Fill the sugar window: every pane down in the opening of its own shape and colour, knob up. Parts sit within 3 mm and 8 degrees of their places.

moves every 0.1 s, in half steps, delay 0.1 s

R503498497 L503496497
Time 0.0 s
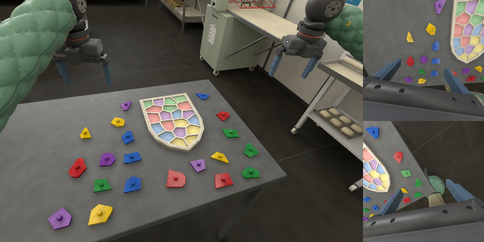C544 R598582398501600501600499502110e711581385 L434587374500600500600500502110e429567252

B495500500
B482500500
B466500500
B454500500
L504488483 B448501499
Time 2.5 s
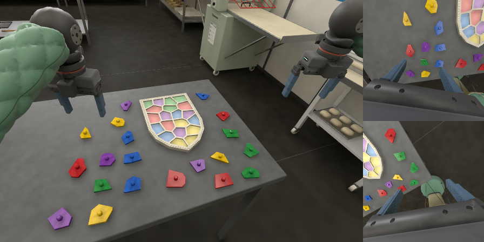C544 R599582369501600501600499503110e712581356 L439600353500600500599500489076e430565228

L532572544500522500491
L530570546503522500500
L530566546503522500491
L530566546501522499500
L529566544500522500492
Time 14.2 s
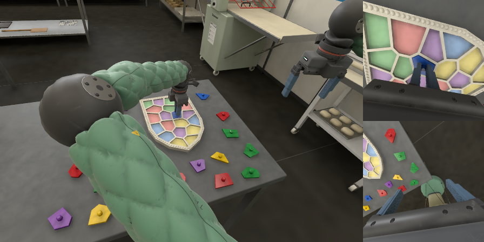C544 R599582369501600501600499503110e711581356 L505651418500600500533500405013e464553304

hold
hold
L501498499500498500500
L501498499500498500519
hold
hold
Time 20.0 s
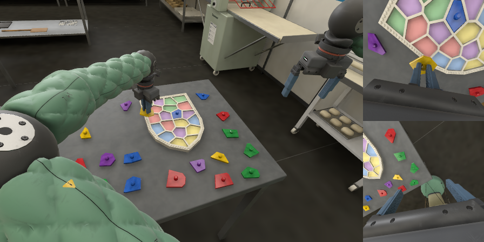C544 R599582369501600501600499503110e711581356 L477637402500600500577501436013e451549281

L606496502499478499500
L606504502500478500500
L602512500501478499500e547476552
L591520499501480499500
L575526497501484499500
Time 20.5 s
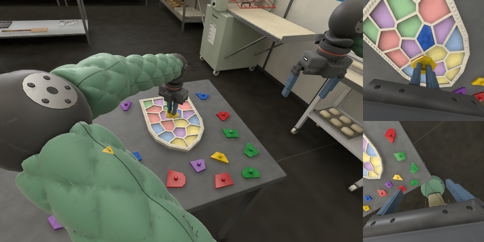C544 R599582369501600501600499503110e711581356 L503639403500600500588501452013e461541290

L550532498500490500500
L526532499500494500500
L510528499
L503520497
L502510496
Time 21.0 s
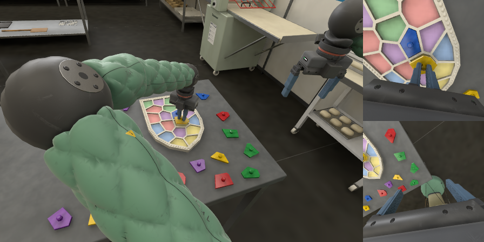C544 R599582369501600501600499503110e711581356 L510648403500600500590500457013e464542295

hold
hold
L501496499
hold
hold
hold
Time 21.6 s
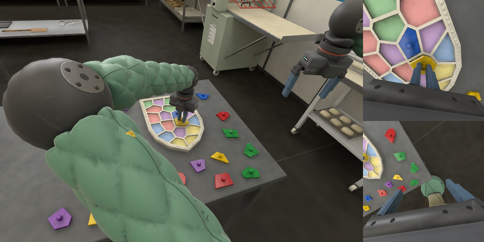C544 R599582369501600501600499503110e711581356 L510649403500600500590500457013e464542295

L501496499
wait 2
L500496497
L500498497
L500500497
L500502497
L501502499
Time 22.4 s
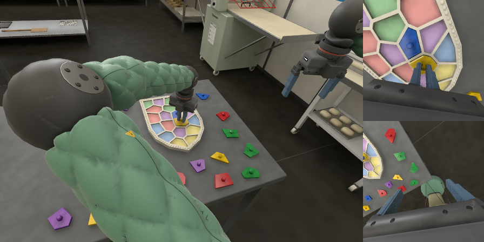C544 R599582369501600501600499503110e711581356 L509649403500600500590500457013e464542295

L503502497
L503502497
L500502497
L500502497
L500502497
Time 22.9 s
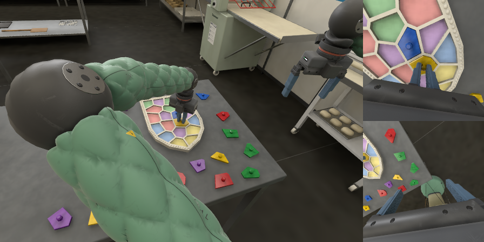C544 R599582369501600501600499503110e711581356 L509651403500600500590500457013e464543295

L501500499
L501500499
hold
L503496497
L501496499
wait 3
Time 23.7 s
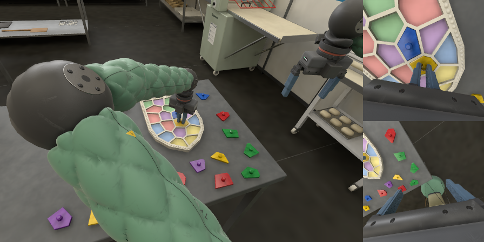C544 R599582369501600501600499503110e711581356 L509651403500600500590500457013e464543296

hold
L500496497500500500519
hold
hold
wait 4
L500478497
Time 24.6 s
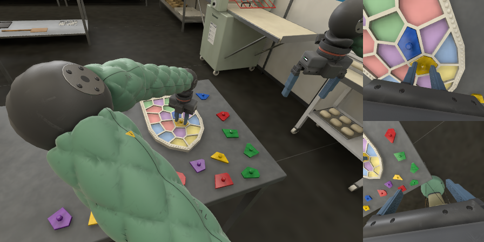C544 R599582369501600501600499503110e711581356 L509651403500600500590500457032e464543296

L495460491
L480446475500502500500
L464446457500506500500
L445454442500508500500
L434466433500508500500
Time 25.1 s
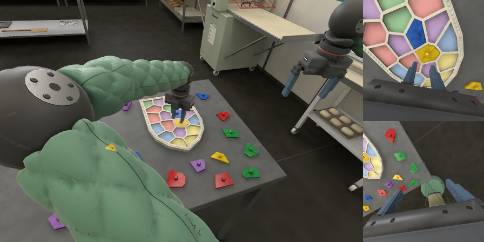C544 R599582369501600501600499503110e711581356 L502640396500600500589500454032e457542284

L432478427500508500500
L430484425500508500500
L433492428499508501500
L432498427499508501500
L433504426499510501500
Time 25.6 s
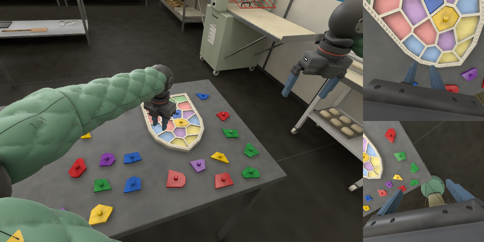C544 R599582369501600501600499503110e711581356 L483638377500600501585500448032e442551260

L433508426499510501500
L432516424499508501500
L433524426500508500500e459576430
L445532436e466576444
L456536451499504501500
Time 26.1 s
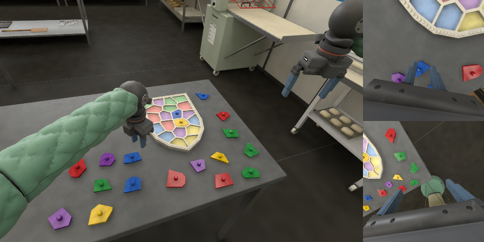C544 R599582369501600501600499503110e712581356 L467644359501600501581500441032e429572238

L472538469499504501500
L488534484
L498528491
L500522494
L502510496
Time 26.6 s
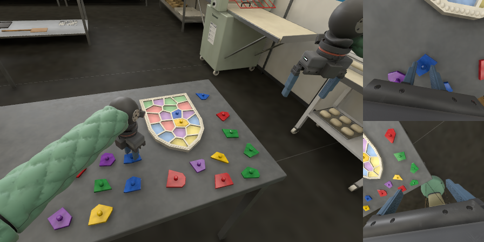C544 R599582369501600501600499502110e712581356 L463653356501600500580500440032e426581235

L502502496
hold
hold
L500496497500500500496
hold
hold
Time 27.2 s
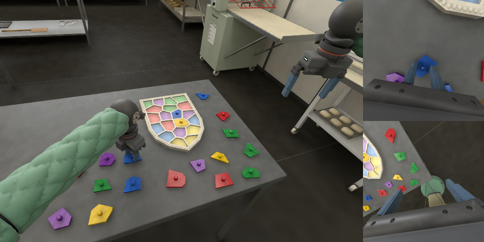C544 R599582369501600501600499503110e712581356 L463654356501600500580500440028e426581235

L500496494500500500496
hold
L502494496500500500496
L502494496
L502496496501500501496
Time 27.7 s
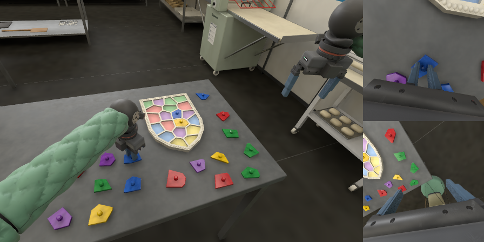C544 R599582369501600501600499503110e712581356 L463653356501600500580499440020e426581235

hold
L502496496500500500496
hold
L502496496500500500496
hold
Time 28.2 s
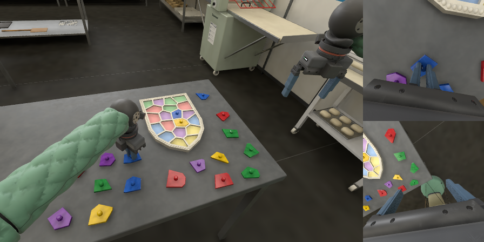C544 R599582369501600501600499503110e712581356 L463653356501600500580500440013e426581235

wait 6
L500494494
hold
hold
L502496496
L502492496
L502478496
L501458499500504500500
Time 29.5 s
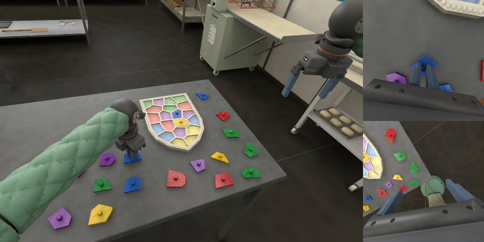C544 R599582369501600501600499503110e712581356 L463652355501600500580500440013e426581234

L508446509500514500500
L516444521500526500500
L521454529499534501500
L521466532500538500500
L522474534500538500500
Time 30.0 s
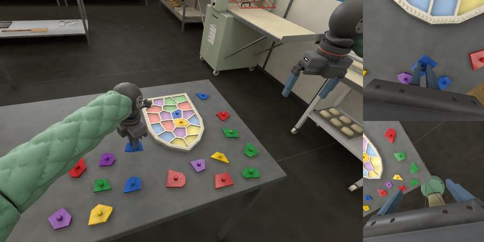C544 R599582369501600501600499503110e712581356 L466641362500600499564499423013e430569241

L520480531503536500500
L521482532503538500500
L521484529500538500500
L524484532500538500500
L524490532500536500500
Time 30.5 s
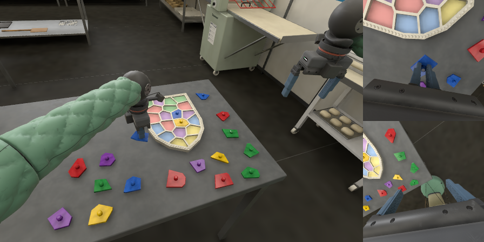C544 R599582369501600501600499503110e712581356 L472637371500600500534499406013e434561251

L522492534500536500500
L522492534501536499500
L521492532503536500500
L520494531501538501500
L521496532500538500500
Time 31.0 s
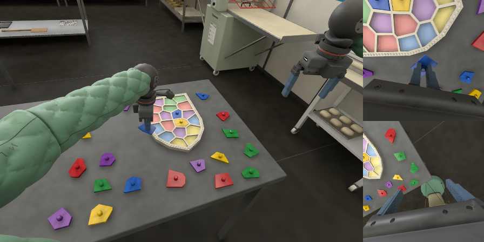C544 R599582369501600501600499503110e711581356 L477636380500600500501500400013e439557260

L521500535500538500500
L522506534501536499500
L522510534503536500500
L521518532501536501500
L520524531500534500500
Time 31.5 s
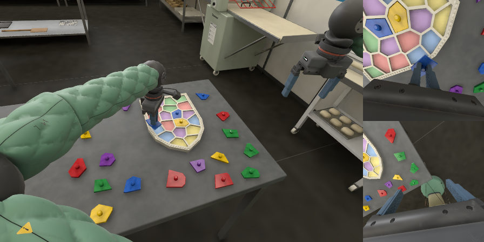C544 R599582369501600501600499503110e711581356 L482639390500600500468500405013e443555271

L514532522500526500500
L508534512501516499500
L504528502
L503520497
L502510496
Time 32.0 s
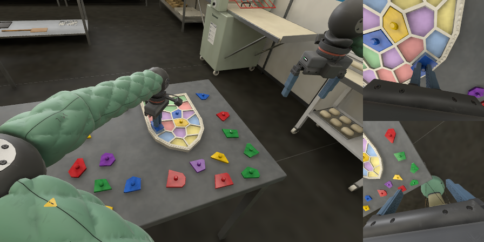C544 R599582369501600501600499503110e711581356 L484648393501600500456500410013e444558276

hold
hold
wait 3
L503496497
L503498495
L503500495
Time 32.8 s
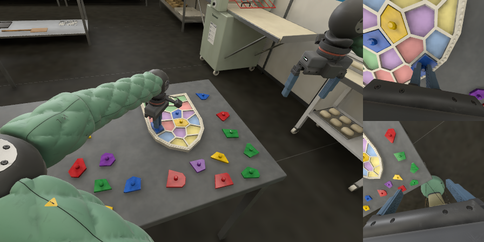C544 R599582369501600501600499503110e711581356 L484649393501600500456500410013e444558276

L503500497
L503500497
L503500497
L502500496
L500500497
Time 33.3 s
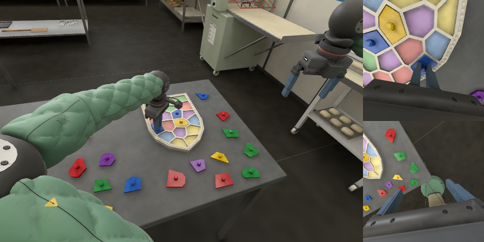C544 R599582369501600501600499503110e711581356 L484650393501600500456500410013e444558276

L500500497
L503502497
L503500497
L503498497
L502498496
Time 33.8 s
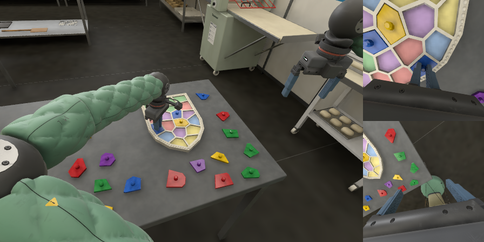C544 R599582369501600501600499503110e711581356 L484651393501600500456500410013e444559277

hold
L501498499
hold
hold
hold
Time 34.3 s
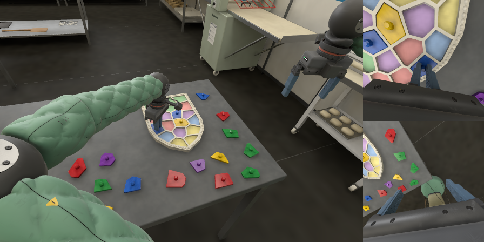C544 R599582369501600501600499503110e711581356 L484652393501600500456500410013e444559277

hold
hold
hold
hold
L503498497499500501519
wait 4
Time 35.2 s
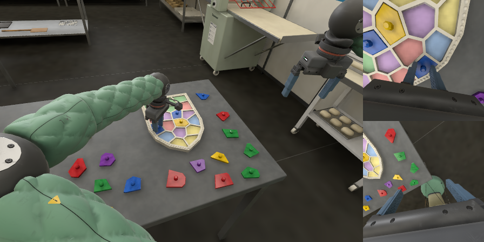C544 R599582369501600501600499503110e711581356 L484652393500600499456499410032e444559277

hold
hold
L501494499
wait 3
L502476496
L496456493
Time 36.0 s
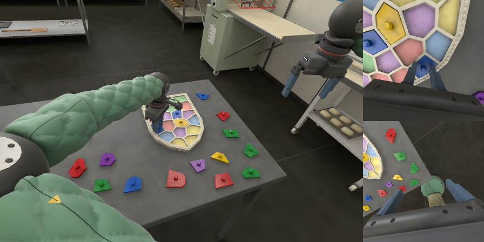C544 R599582369501600501600499503110e711581356 L484651393500600499456499410032e444558277

L476444476503502500500
L450448456500504500500
L427456442500506500500
L419468436500506500500
L417482432500506500500
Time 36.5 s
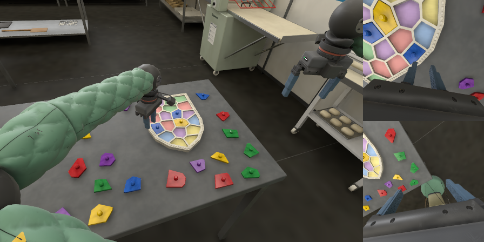C544 R599582368501600501600499503110e711581356 L473640384500600500453500412032e436563260

L417488432499506501500
L416492433499506501500
L416494433499504501500
L415498429499504501500
L419502428499506501500
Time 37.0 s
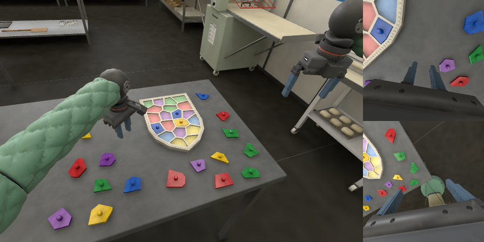C544 R599582369501600501600499503110e712581356 L451638367501600500449500414032e426585239

L420506429499506501500
L419510430499506501500
L417514432499506501500e499654472
L423518435499506501500e507630475
L434526441e507580472
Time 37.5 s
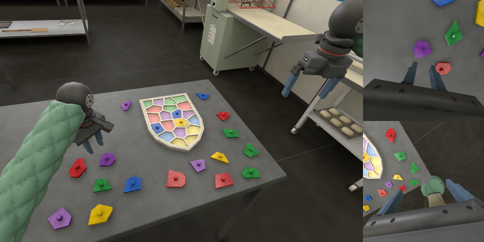C544 R599582369501600501600499503110e712581356 L429641350501600500444501417032e424628228

L449530452499504501500e505534469
L466532468e502504472
L482534483500502503500e501496483
L493534493
L497526497
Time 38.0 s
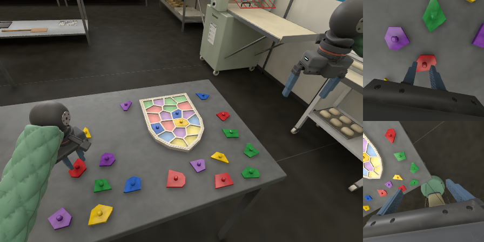C544 R599582369501600501600499502110e712581356 L419650341500600500442500418032e425636221

L499512499
hold
hold
hold
hold
L501500499500500500496
